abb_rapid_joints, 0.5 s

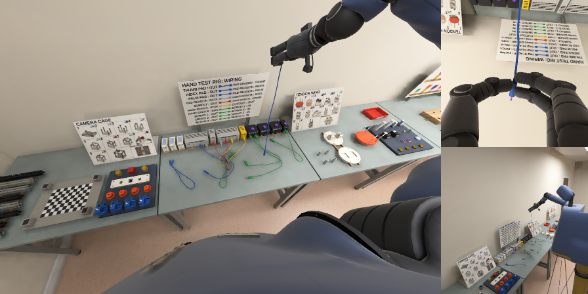R joints 98 73 -67 136 -85 -22 59, 707 -399 626, 79 0 -62, 0 100 0, 1, tips 0 -14 158, 15 10 160, -15 11 161. Torso joints 870. Base. Head -12 52. Camera 128 -25 878, 60 -12 -79, -21 -98 -1
MoveAbsJ [98.4,72.9,-67.3,135.9,-85.2,-22.2,59.4], vmax, fine, tool0;
g_MoveTo 1.5;
Set_thumb [0.0,-13.8,158.4];
Set_index [15.2,9.7,160.2];
Set_middle [-15.2,10.7,160.5];
Set_torso [870.1];
Set_base [0.0,0.0,0.0];
Set_head [-11.9,52.0];

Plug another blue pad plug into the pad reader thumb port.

MoveAbsJ [121.1,64.2,-91.0,135.3,-83.9,-16.4,70.4], vmax, fine, tool0;
g_MoveTo 0.0;
Set_thumb [0.0,-6.9,154.4];
Set_index [15.2,4.8,157.5];
Set_middle [-15.2,3.0,156.4];
Set_base [-0.1,0.0,0.0];
